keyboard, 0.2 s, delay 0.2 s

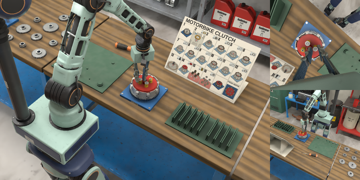R 78 1113 1153, 0 100 0, -95 0 -30, 24. Base. Camera 2113, 3 72 69, 100 -5 0

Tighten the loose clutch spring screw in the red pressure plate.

> q24
